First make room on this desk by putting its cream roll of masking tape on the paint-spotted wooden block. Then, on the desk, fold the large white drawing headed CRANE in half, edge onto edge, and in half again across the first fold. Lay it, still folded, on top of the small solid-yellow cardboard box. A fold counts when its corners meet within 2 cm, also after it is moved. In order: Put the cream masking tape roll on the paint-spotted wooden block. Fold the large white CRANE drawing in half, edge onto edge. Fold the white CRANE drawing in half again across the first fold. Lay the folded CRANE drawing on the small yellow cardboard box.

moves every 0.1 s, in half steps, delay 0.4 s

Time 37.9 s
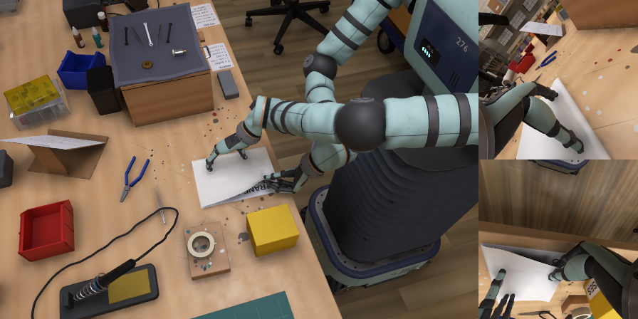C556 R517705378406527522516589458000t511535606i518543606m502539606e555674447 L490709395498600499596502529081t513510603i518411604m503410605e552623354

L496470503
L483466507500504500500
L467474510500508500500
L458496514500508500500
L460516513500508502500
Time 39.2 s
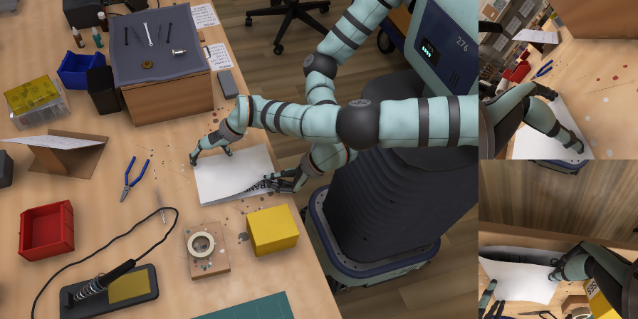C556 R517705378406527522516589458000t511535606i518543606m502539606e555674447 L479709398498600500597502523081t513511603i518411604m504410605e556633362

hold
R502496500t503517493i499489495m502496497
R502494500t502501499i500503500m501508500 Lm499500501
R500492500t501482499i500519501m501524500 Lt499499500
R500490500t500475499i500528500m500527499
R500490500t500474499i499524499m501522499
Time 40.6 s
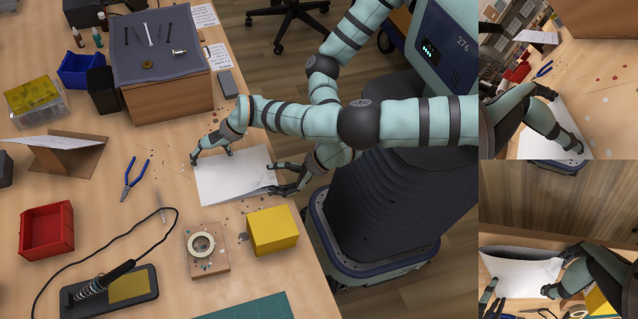C556 R521702377406527522516589458048t513509605i518569605m504571605e558676445 L479709398498600499597503523081t512511603i518411604m503411606e556633362

R516496523472504505500 L530470511500504498500t500501500
R510498535466504504500 L535492514500504500500
R506498535466504504500 L531516513500504500500t500501500
R506500533466504504500 L520530509
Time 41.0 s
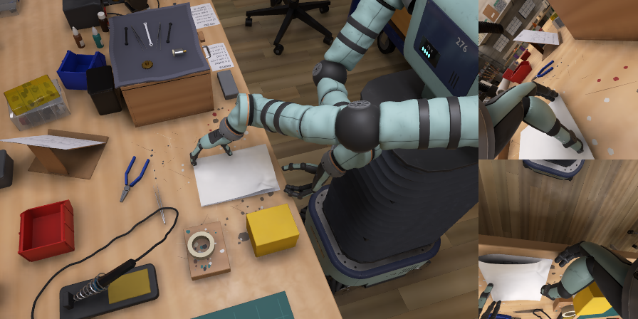C556 R530700375406528521516588456047t513510605i518569605m504570605e563679445 L480706398498600499597502523081t513509603i518411604m503410606e554630358

R506500533464504504500 L509530503
R506498533465504506500 L506518499
R506498531467504506500
R506500531466502504500 L504494499m500501500
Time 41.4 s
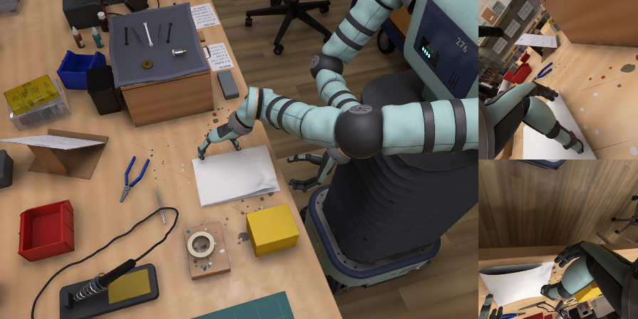C556 R532700382406530517512575435047t513510605i518569605m504569605e561680459 L486707401499600499598502520081t513511603i518411604m503410606e554630355

R504502534466502504500e495486564 L506478499m500502500
R506500533466504504500e499484559 L514468501
R508498531464504504500 L529470505
R508498531465504506500 L534490506
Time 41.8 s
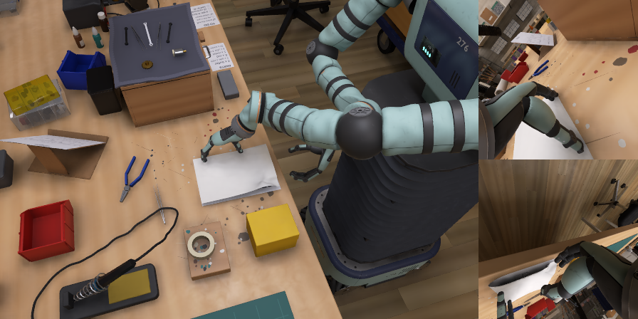C556 R534700389405530512507555417047t512510605i518569605m504569605e560679474 L487709401499600499598501520081t513510603i518411604m503409605e554631356

R508500533467504506500 L532514506
R504502534467504506500 L521528502
R504504532466502504500 L510530500
R504502532466502504500 L504518499
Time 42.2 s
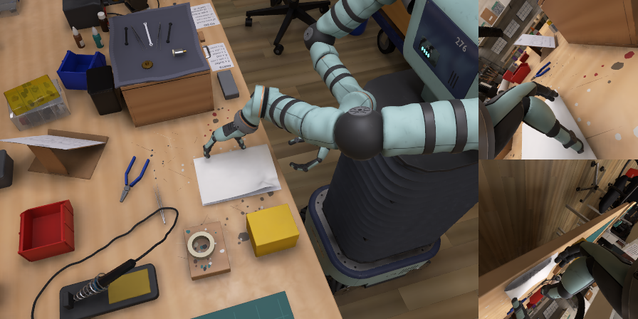C556 R534701396405529506504531405047t512510605i518569605m504569605e561676487 L490704402498600499598502519081t513510603i518411604m503411605e553627352

R502502532464502504500e517488540 L504506499
R500504533464502502500e515488536 L504492499m500500501e498490498
R499504531465500500500 L506478499e495478493
R501504530465500500500 L516468501
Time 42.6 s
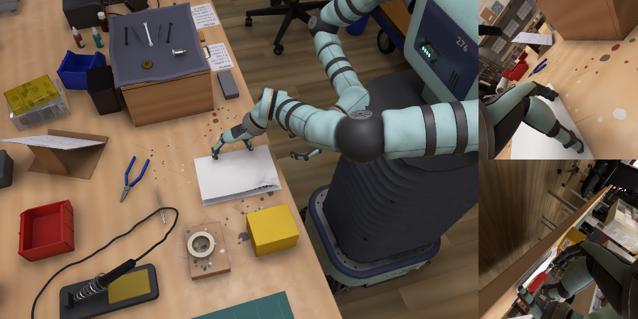C556 R535701403404527501501505400047t512510605i518569605m504569605e566674498 L494709403498600499598502520081t512511603i518411604m503411605e554630353

R504504532466500502500 L529470505
R502504532466502502500 L534490506
R501504530464500501500 L531512505
R499506531464500501500 L521528502
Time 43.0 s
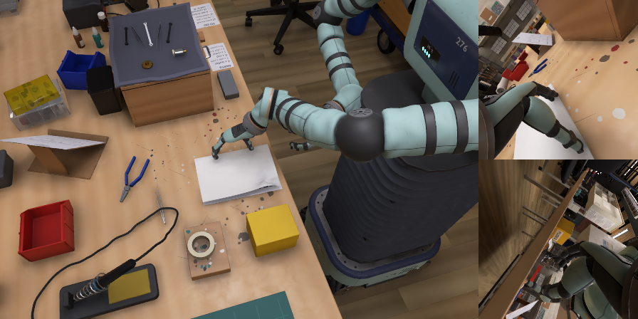C556 R535703410404526494500479402047t512510605i518569605m504569605e570671506 L494707403499600499598501520081t513510603i518411604m503410606e552626351

R497506531465500500500 L508530501
R499506531465500500500 L504518499
R499506531464500501500
R497506531464502501500
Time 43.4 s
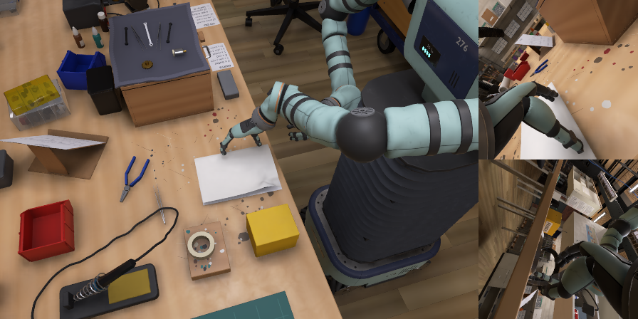C556 R535704417403523488500453412047t512510605i518569605m504569605e575670510 L501707404499600499598501520081t513510603i518411604m503410606e553627351

R497506531465502500500
R497506529465500500500
R499508529465500498500e517512491 Lt501501500m501501500
R499508529467500500500
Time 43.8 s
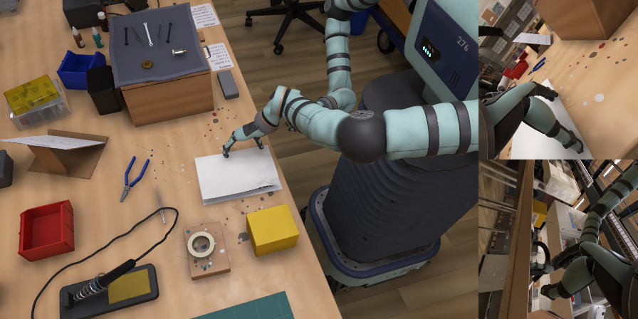C556 R535706424403519482500431427047t512510605i518569605m504569605e579671511 L501709405498600499598502520081t512510603i518411604m503410605e553628351

R498504525470500501500
R501500514482500499500
Lm501500501
hold
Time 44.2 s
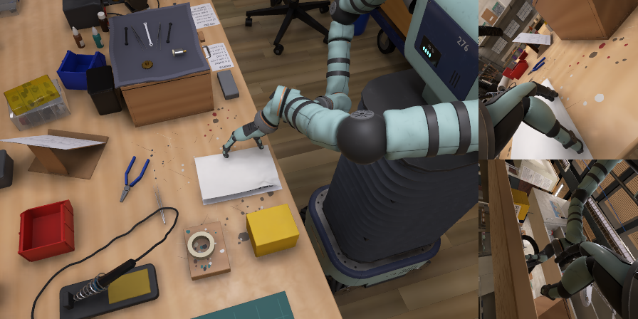C556 R534708431403514478500415448047t512510605i518569605m504569605e583674509 L501709405498600499598502520081t512510603i518411604m503410605e553628351

hold
hold
Lt501501500
R499498496
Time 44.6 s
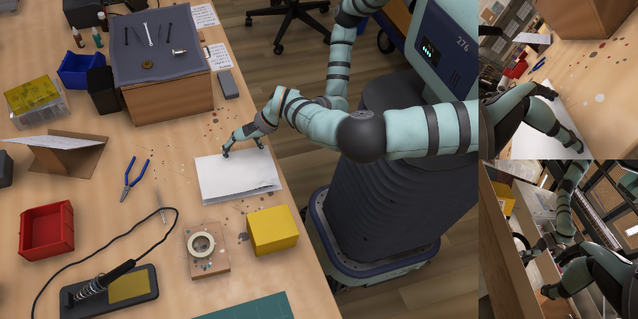C556 R534708434404511476500409458047t512510605i518569605m504569605e585675509 L501709405498600499598502520081t513510603i518411604m503410605e553628351

hold
R500498498
hold
Lm501501501
hold
L502506500
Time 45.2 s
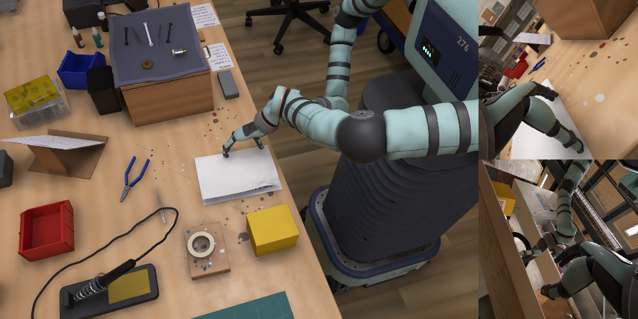C556 R534708433404511476500409458047t512510605i518569605m504569605e585675508 L501709404498600499598502520081t513510603i518411604m503410605e553628351

L504502499502504498500
L508502499502514498500
L509502496502524500500t501501500m501501501
L513502496502530500500e498490476
L515502493500534498500
L513502494500536498500
L513502496502536498500t499501500
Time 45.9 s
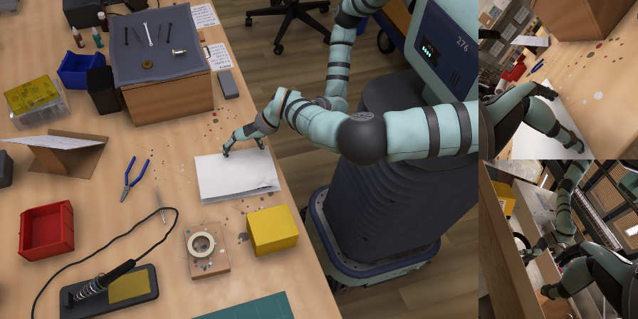C556 R534708433404511476500409458047t512510605i518569605m504569605e585675508 L502709404498600500599502511081t514511603i518411604m503409605e553627348

L515502495502536498500m501503501
L515502493500536498500t498501500
L515502493500534498500
L515502493502534498500
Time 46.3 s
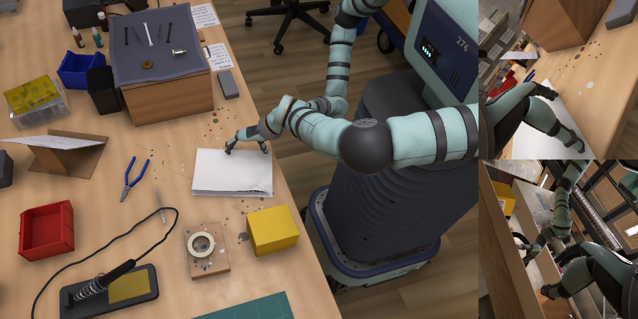C556 R534708433404511476500409458047t512510605i518569605m504569605e585675508 L504709403498600500599502485081t514511603i518411604m504409605e553625342

L513502494502536498500t499500500m501504500e498484488
L513502496500536498500
L515502495500536498500t499499500m501505500
L515502493500536498500
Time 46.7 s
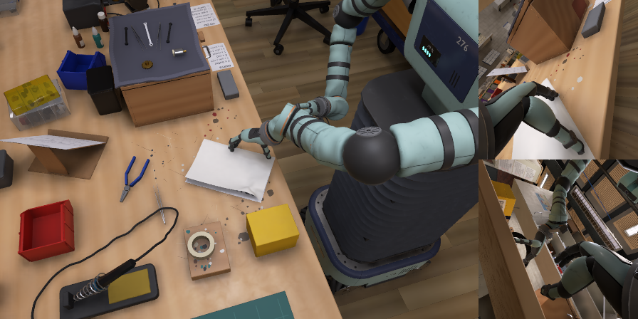C556 R534708433404511476500409458047t512510605i518569605m504569605e585675508 L506709402498600500592502461081t513512603i518411604m504409606e553623337

L513502494500536498500m500504501
L513502494500536498500t500498501m500504501
L515502493500534498500t500498501
L515502493500534498500
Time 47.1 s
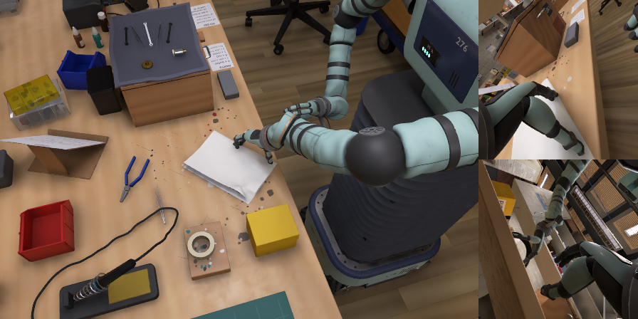C556 R534708433404511476500409458047t512510605i518569605m504569605e585675508 L509709402498600501578502438081t512512603i518411604m504410605e552619335

L515502493500536498500t500497501m501504502
L515502493500536498500
L515502493500536498500
L515502493498536498500
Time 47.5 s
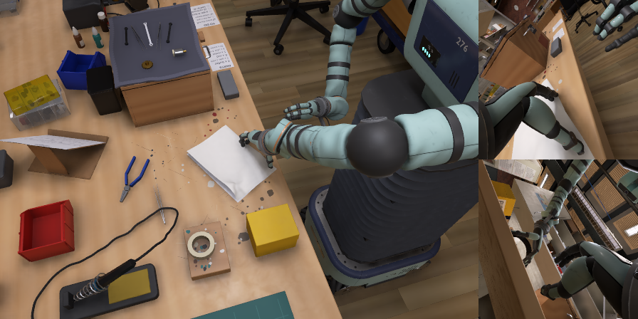C556 R534708433404511476500409458047t512510605i518569605m504569605e585675508 L511709401499600501560502420081t513511603i518411604m503410605e552613337

L513504494498536498500
L515504493500536498500t499499500m502505501
L515504493498536498500e500508512
L515504493498534498500
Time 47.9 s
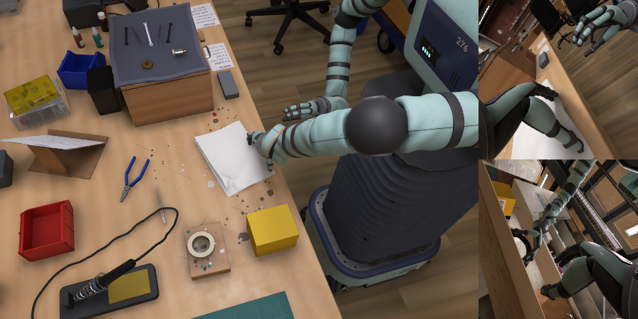C556 R534708433404511476500409458047t512510605i518569605m504569605e585675508 L514709400499600501537502407081t513510603i518411604m503410606e551608343

L515504491500534498500
L513502494498530498500e501512504
L509492496498518500500
L506478497498508500500
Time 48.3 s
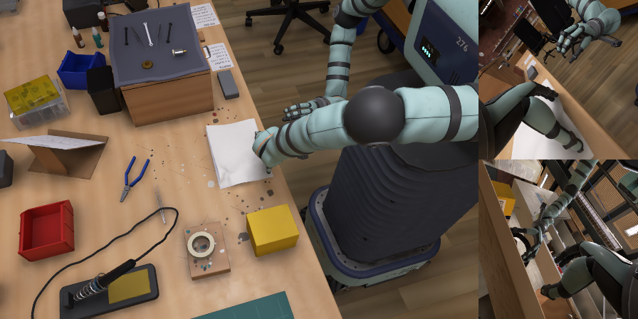C556 R534708433404511476500409458047t512510605i518569605m504569605e585675508 L516709399499600502512502401081t513510603i518411604m503410605e551609346

L499450496t500501500m500501500
L497434494500498498500m499497499
L490448490504488497500m499496499
L483472483505476495500
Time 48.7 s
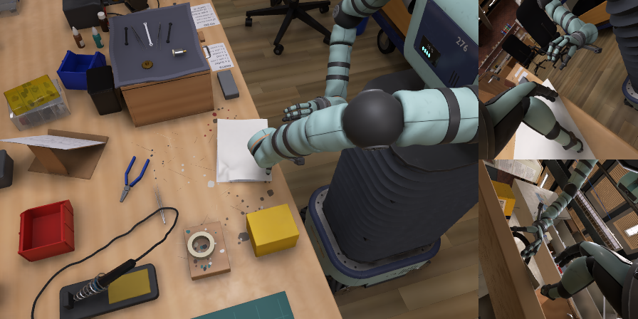C556 R534708433404511476500409458047t513510605i518569605m504569605e585675508 L517707398500600501498501400081t512509603i518411604m505414606e551608345

L481488483507470495500
L483496483507468495500
L485496484507466493500
L487496486507466493500
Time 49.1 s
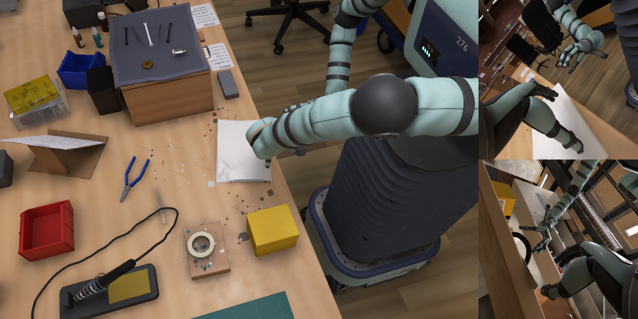C556 R534708433404511476500409458047t512510605i518569605m504569605e585675508 L515697396501600503507503400081t512511603i518411604m504411606e552600342

L485496486507466495500
L485496486507466495500
L485496484507466495500
L485496484507466495500
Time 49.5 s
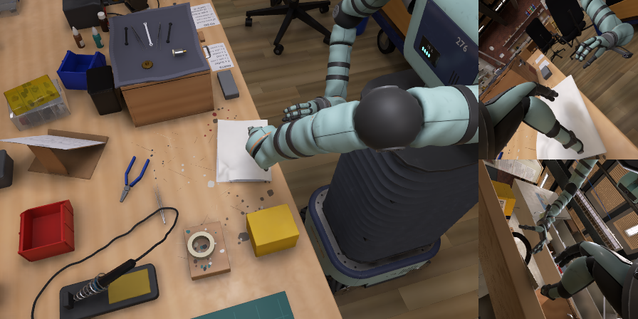C556 R534708433404511476500409458047t512510605i518569605m504569605e585675508 L511697393505599509532507406081t512511603i518411604m504411605e552601337

L487496484507466495500
L487496486507466495500
L485496484507466495500
L485496484509464494500
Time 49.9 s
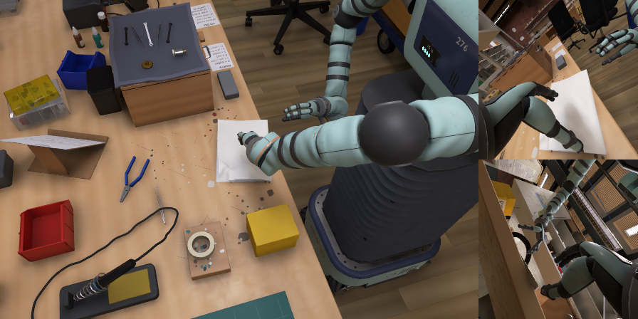C556 R534708433404511476500409458047t512510605i518569605m504569605e585675508 L507697390507599516556510418081t512511603i518411604m504411605e553603331

L485498486509466494500
L487498486507466495500
L487496486507466495500
L487496486507466495500
